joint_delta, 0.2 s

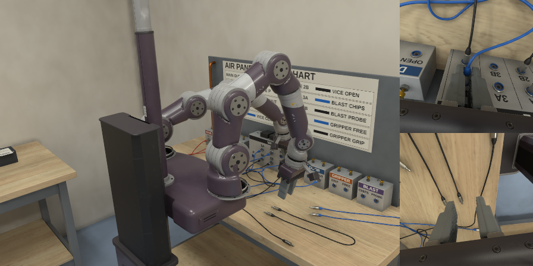R joints 12 4 46 111 32 28 -136, 325 -192 145, -2 26 -97, -100 -7 0, 32. L joints -16 68 1 60 -8 36 22, 641 41 99, 28 1 -96, 0 100 1, 12. Torso joints 796. Base. Camera -620 -929 802, 58 74 -34, 77 -63 -6

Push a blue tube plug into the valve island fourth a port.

L500490505512496487510489 B500500500
